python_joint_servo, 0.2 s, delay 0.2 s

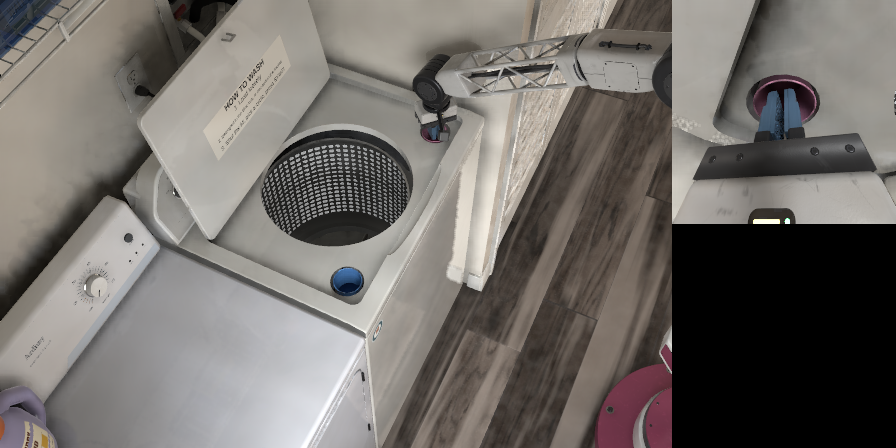R joints -37 22 27 76 0 55 37, 783 571 -12, 0 0 -100, 0 100 0, 6. Camera -420 1085 1497, 55 -10 -83, -29 -95 -8
arm.servo_j([-0.643, 0.388, 0.463, 1.332, -0.001, 0.961, 0.640])
arm.gripper.move(0.006)

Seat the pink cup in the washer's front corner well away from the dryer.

arm.servo_j([-0.642, 0.370, 0.442, 1.326, -0.001, 1.006, 0.639])
arm.gripper.move(0.008)
